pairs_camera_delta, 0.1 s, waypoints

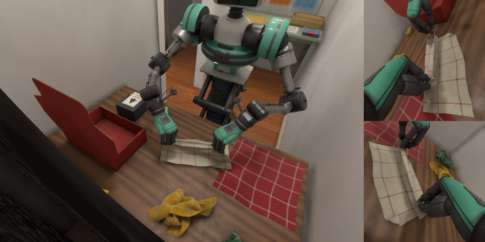R -49 83 788, -1 75 67, 63 52 -58, 0, tips 14 41 124, 22 52 126, 4 52 125, -13 47 122, -28 49 109. L 154 108 771, -9 73 68, 95 -15 28, 0, tips 14 -39 125, 22 -51 126, 4 -50 126, -12 -47 122, -28 -49 109. Base. Camera 694, 4 -71 -70

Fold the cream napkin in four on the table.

R: position x=+4 y=-10 z=+39 rotation rx=+1.3 ry=-6.8 rz=-5.4 thumb thumb_x=+2 thumb_y=+11 thumb_z=-3 index index_x=-1 index_y=-8 index_z=-3 middle middle_x=+0 middle_y=-2 middle_z=-1 ring ring_x=+0 ring_y=+1 ring_z=+0 little little_x=+0 little_y=+1 little_z=+0 | L: position x=+4 y=-7 z=+36 rotation rx=+0.2 ry=+0.7 rz=+0.1 grip=+1 thumb thumb_x=+2 thumb_y=-14 thumb_z=-4 index index_x=-2 index_y=+9 index_z=-3 middle middle_x=+0 middle_y=+4 middle_z=-2 ring ring_x=+0 ring_y=+0 ring_z=+0 | base forward=+0 left=+0 turn_left=+0.0
